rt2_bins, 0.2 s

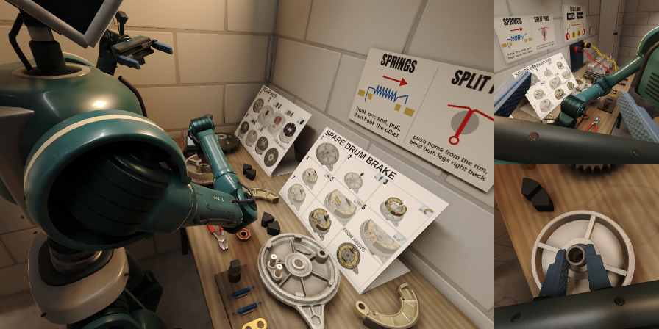R 412 207 967, 30 50 -81, 86 -51 1, 22. L 285 268 1310, 27 -96 -7, -93 -25 -25, 110. Base. Camera 12 -511 1454, 55 64 -54, 78 -62 7

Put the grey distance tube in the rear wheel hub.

0 127 129 124 128 128 128 229 128 128 128 128 128 128 0 128 128 128
